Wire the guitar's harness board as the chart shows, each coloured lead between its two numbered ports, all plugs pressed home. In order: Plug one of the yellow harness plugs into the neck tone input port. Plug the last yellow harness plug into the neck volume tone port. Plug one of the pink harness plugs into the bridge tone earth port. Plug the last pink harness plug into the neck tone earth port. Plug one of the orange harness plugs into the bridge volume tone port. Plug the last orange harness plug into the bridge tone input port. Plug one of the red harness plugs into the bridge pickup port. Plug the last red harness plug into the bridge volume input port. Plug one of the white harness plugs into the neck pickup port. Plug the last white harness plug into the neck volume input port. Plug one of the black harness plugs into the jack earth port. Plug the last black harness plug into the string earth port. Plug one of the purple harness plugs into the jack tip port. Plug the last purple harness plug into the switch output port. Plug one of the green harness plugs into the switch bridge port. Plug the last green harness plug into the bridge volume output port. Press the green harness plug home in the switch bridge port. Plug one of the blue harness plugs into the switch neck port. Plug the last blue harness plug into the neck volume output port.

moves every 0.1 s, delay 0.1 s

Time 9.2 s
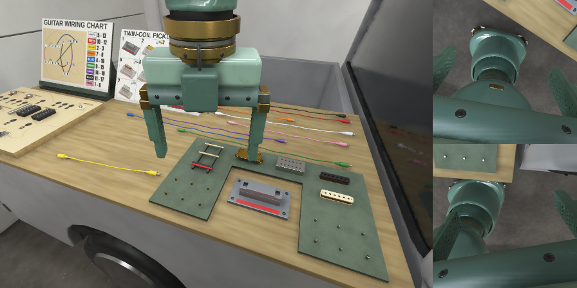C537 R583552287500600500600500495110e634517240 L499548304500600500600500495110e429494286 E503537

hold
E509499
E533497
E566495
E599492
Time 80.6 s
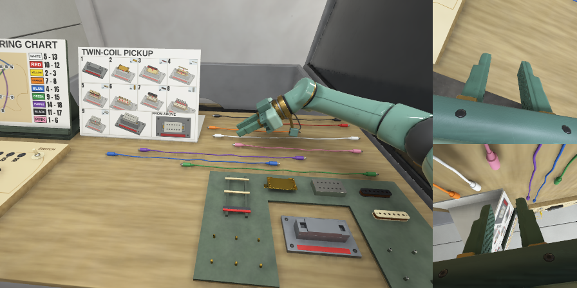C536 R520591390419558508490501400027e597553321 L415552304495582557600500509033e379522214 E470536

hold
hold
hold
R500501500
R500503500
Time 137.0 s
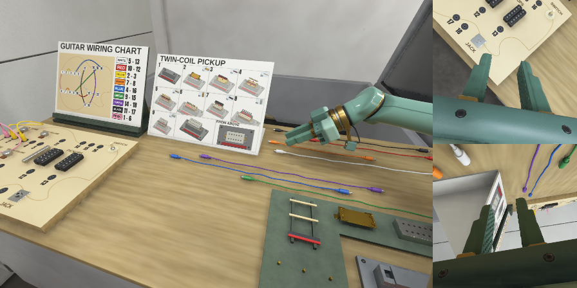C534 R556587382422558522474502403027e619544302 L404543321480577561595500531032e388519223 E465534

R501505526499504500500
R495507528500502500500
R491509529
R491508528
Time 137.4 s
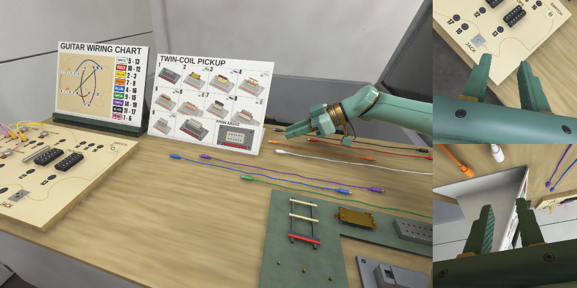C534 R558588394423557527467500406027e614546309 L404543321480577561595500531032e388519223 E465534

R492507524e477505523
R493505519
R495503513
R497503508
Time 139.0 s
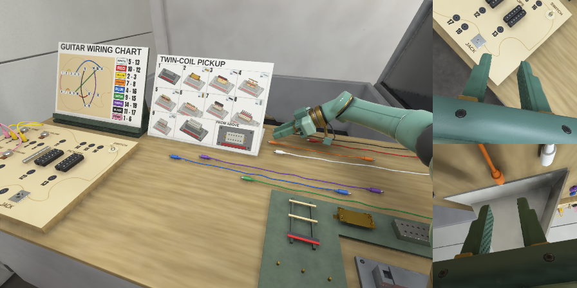C534 R553598407423558527467500406030e601551321 L403543321480577561595500531032e388520223 E465534

R500514499
R500512500
R500509500500499500500
R500507500
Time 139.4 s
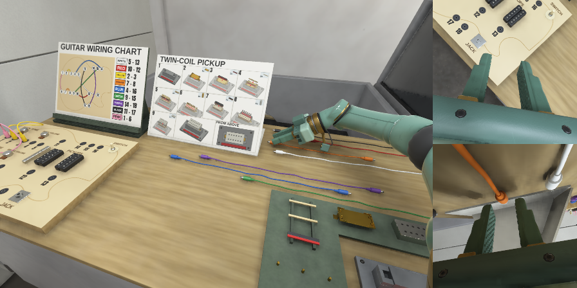C534 R553604407423557526467500405025e599554322 L403543321480577561595500531032e388520223 E465534

R500504500500500500503
hold
R500500499500500500496
hold
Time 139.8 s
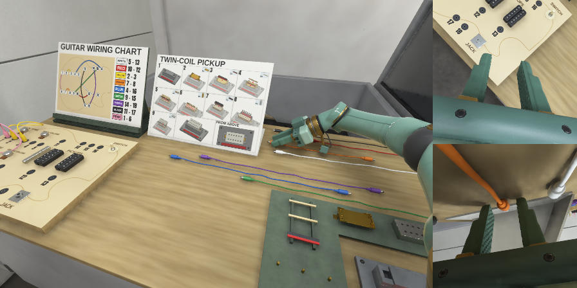C534 R553606407422557526468500405027e598555323 L403543321480577561595500531032e388520223 E465534

R501499499500500500476
hold
hold
hold
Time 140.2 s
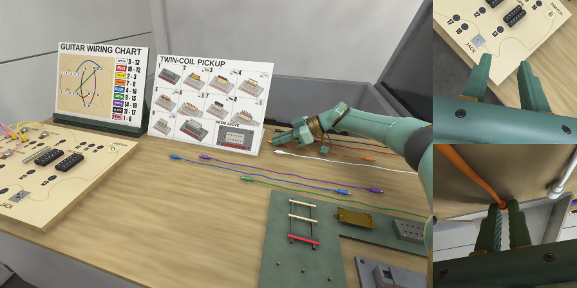C534 R553606407422557526468500405010e598555322 L403543321480577561595500531032e388520223 E465534

R500500500
hold
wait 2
R500497499
R500494499
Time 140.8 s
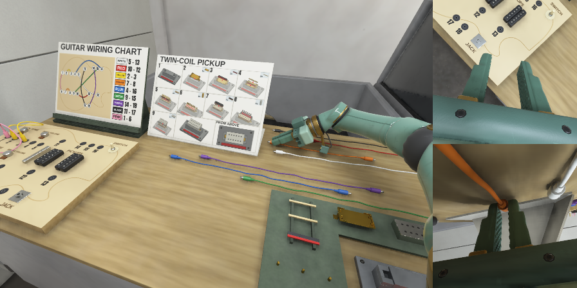C534 R553606407422557526468500405010e598555323 L403543321480577561595500531032e388520223 E465534

R500491499
R501489499500499499500
R501488499500498498500
R502488499500498497500
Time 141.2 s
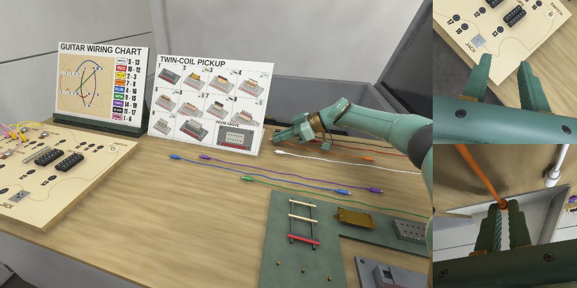C534 R553602407423558525469500405010e599554322 L403543321480577561595500531032e388520223 E465534

R502486498500497495500
R503485498501496494500
R503485497501495493500
R504484496500494492500
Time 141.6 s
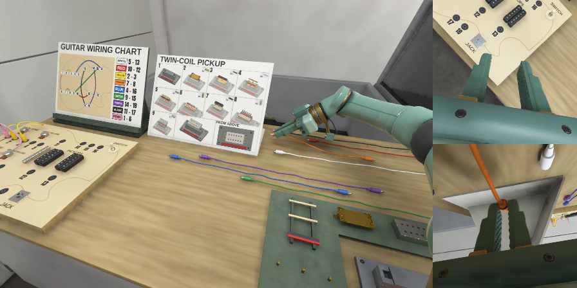C534 R555596406426564522474503404010e599551322 L403543321480577561595500531032e388520223 E465534

R504482495500493490500
R504482495501493489500
R505483495501492488500
R506484495501491487500
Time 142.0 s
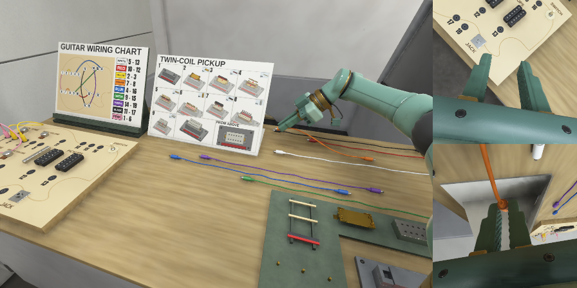C534 R556589404435574516484507402010e599547323 L403543321480577561595500531032e388520223 E465534

R507486495501490486500
R507487495501490485500
R507487495501490485500
R507487495501490485500
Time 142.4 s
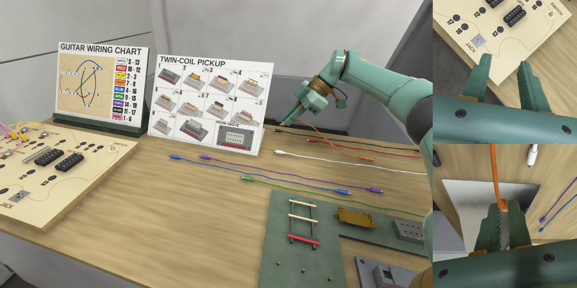C534 R559583402450586509500510401010e595542325 L403543321480577561595500531032e388520223 E465534

R508487495501490485500
R508487495501489484500
R508487495501489484500
R508487495501490485500
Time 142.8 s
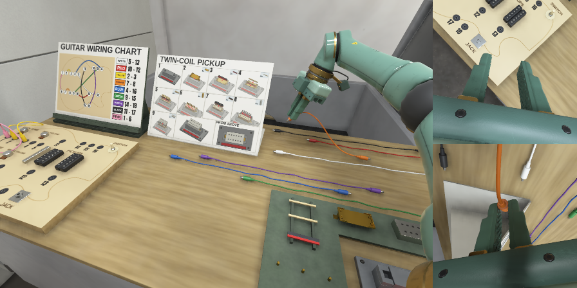C534 R563578401470595504518510402010e591537327 L403543321480577561595500531032e388520223 E465534

R508486495501490486500
R508486495502490486500
R508487495503489486500
R508487495504489487500e503487495
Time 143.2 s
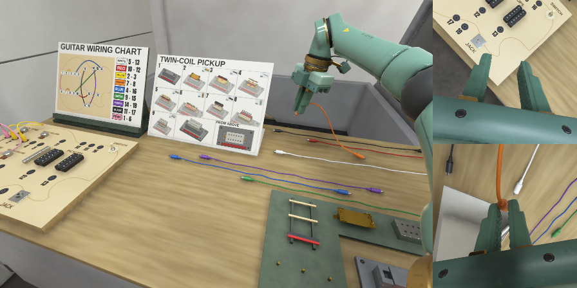C534 R566572399490599504534507406010e589532327 L403543321480577561595500531032e388520223 E465534

R508486495505489488500
R507486494506489489500
R507486494506488490500
R507486494507488491500
